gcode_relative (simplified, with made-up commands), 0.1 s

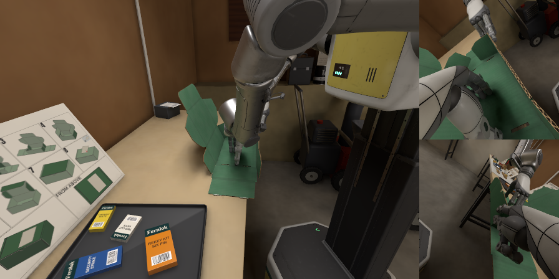R 250 -327 870, 9 13 -99, 57 81 16, 0, tips 31 105 101, 29 151 110, 6 37 82, -11 34 77. L 431 -122 868, 1 0 -100, 28 96 0, 68, tips 12 -9 134, 25 -92 135, 7 -93 135, -11 -93 132. Camera 636 527 1263, -14 -89 -43, -98 17 -4

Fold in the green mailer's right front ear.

T1 M100 (index) -1.5 0.7 -0.5
T2 G91 G1 X0.0 Y0.0 Z0.0 A0.0 B0.0 C0.0 S70.0
